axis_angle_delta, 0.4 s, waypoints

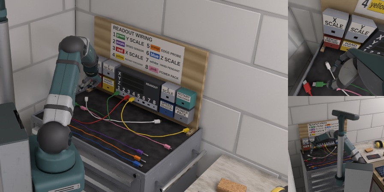R 379 592 86, -39 30 -87, 91 24 -33, 19, tips 10 7 124, 21 43 118, 5 40 64. Base. Camera -255 -1235 1118, 41 78 -48, 90 -43 6

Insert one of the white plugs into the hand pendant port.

position: -0.4 1.3 0.1; rotation: -0.09 -0.48 0.87 26.6; gripper: 2.0; thumb: 0.0 0.0 0.0; index: 0.0 0.0 0.0; middle: 0.0 0.0 0.1
base: 0.0 0.0 0.0
